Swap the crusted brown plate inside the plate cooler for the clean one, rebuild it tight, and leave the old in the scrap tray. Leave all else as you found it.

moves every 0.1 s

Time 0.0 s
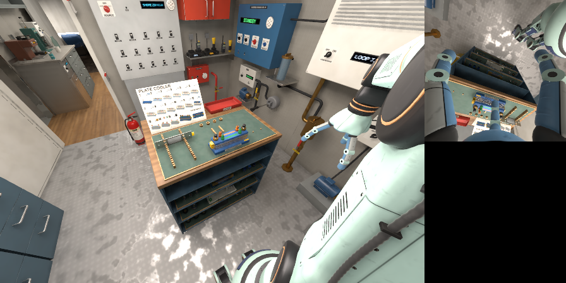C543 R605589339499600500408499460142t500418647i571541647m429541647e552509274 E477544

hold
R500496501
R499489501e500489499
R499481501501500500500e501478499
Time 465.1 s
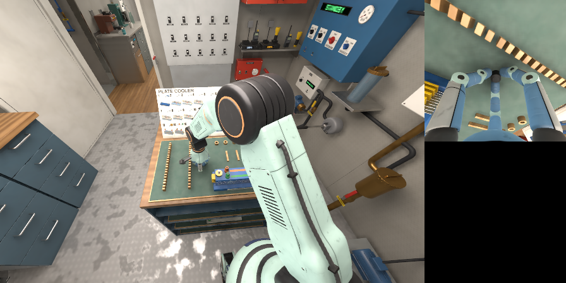C548 R486661352500600499491501600018t500485647i515509647m485509646e518535303 E495549

R500486500t500505500i496498500m504498500
R500470501t500502499i496498498m503498498
R500459500t500507496i490494494m510494494
R500456500t500511493i485491490m515491490
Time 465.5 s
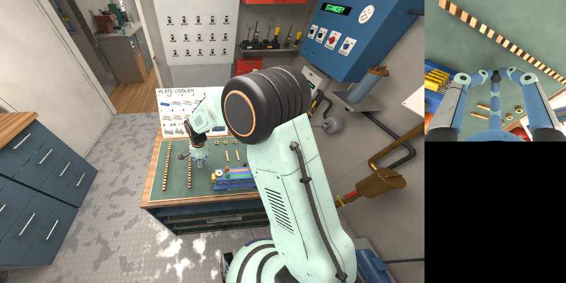C548 R486650352500600499491501600014t500486647i514508647m486508646e521530298 E495549

R500456500t500513493i484491490m516491490
R502458498i485491491m516492491
R508465492t500512494
R516474485
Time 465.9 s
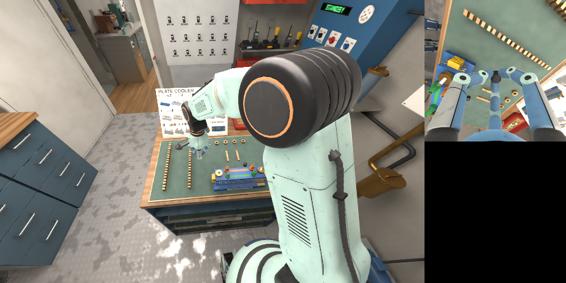C548 R487632350500600499491500600013t500487646i513507646m486507646e527522290 E495549

R526485477
R534493469
R538498465
R537500465
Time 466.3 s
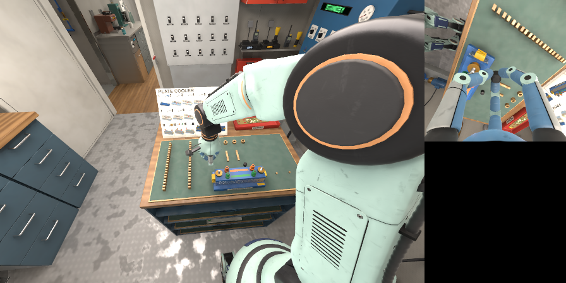C548 R501628338499600500491500600013t500487646i513507646m486508646e536513278 E495549

R527506475
R515512487
R506510495
hold
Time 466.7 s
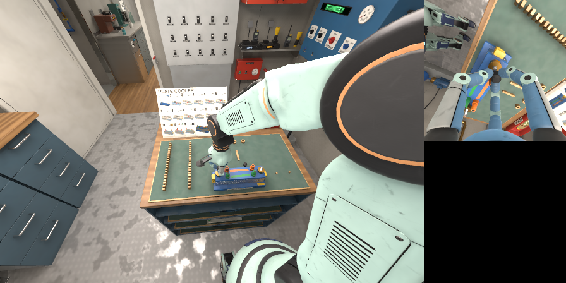C548 R509631330499600499491501600013t500487646i513507646m486508646e540511274 E495549

hold
hold
hold
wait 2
R499500499
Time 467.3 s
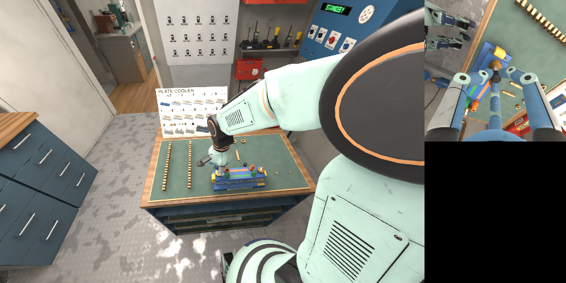C548 R509631330500600499491501600013t500487646i513507646m486508646e540511274 E495549

R499501498
R500503498
R500504499
R500504500
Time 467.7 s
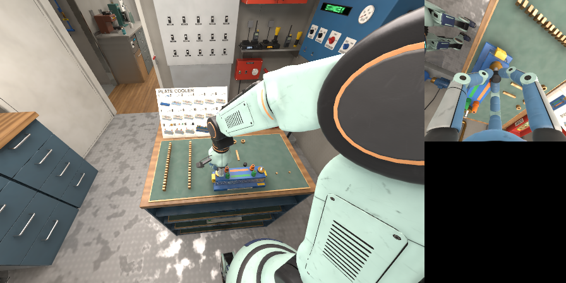C548 R509632329500600499491501600013t500487646i513507646m486508646e539511274 E495549

R500504500
R500503500
hold
hold
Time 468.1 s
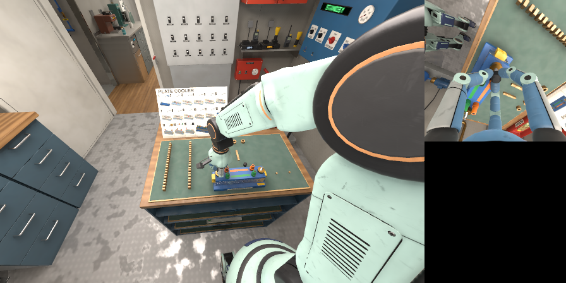C548 R509634329500600499491501600013t500487646i513507646m486508646e539512275 E495549

R500503500
R500505500
R500506500
R500505500
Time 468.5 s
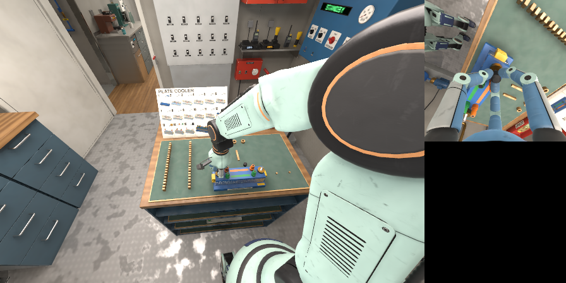C548 R509635329500600499491501600013t500487646i513507646m486508646e538512276 E495549

R500505499
R499506499
hold
hold
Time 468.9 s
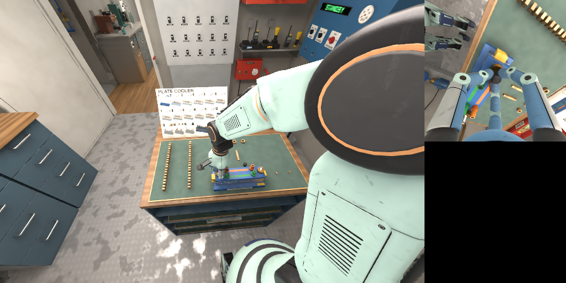C548 R509636330500600499491501600013t500488646i513508646m486508646e538512277 E495549

hold
R500500500
R500497500
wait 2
R499498499t500509496i489494494m513494494
Rt500503499i496498498m504498498
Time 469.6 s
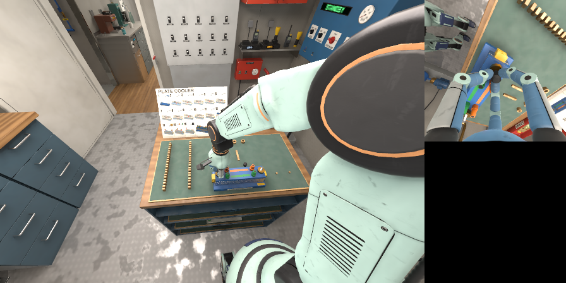C548 R509636329500600499491501600013t500488646i513508646m486508646e538512276 E495549

Rt500499500i501500500m499500500
Rt500497500i503501500m498501500
Rt500495500i504502500m496502500
R500500500t500488500i509505500m492505499
